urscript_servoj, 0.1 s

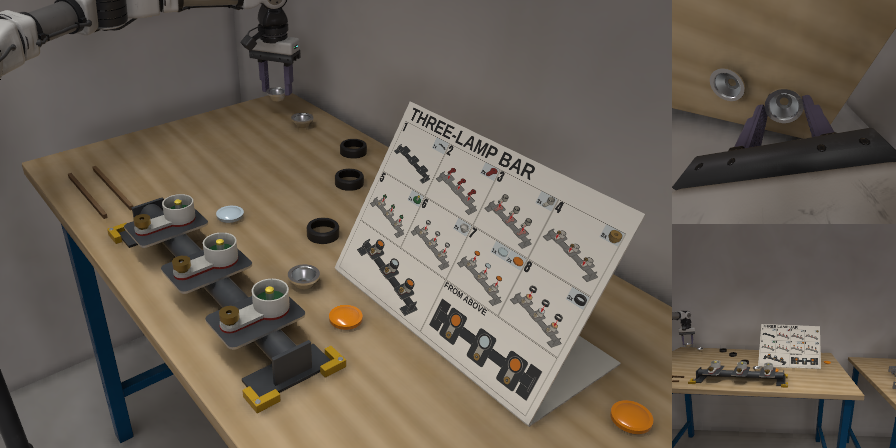R joints -36 91 96 52 86 86 134, 909 113 68, 1 -1 -100, -50 87 -1, 51. Torso joints 683. Base. Camera 73 -1262 711, 50 68 -54, 80 -59 -1
servoj([-0.6227, 1.5840, 1.6703, 0.9106, 1.4959, 1.4929, 2.3390])
rq_move(138)
set_torso([0.683])
set_base([0.000, 0.000, 0.0000])

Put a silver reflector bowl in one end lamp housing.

servoj([-0.6652, 1.5978, 1.6721, 1.0322, 1.4953, 1.4984, 2.2693])
rq_move(161)
